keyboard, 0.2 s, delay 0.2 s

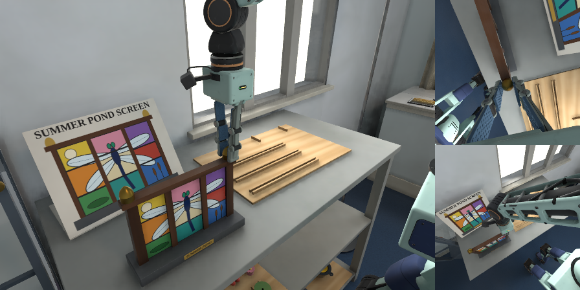R 15 292 547, 0 100 0, -58 0 81, 25. Base. Camera 504, -1 46 89, 100 3 0

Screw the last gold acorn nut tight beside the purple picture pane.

> e7 x25
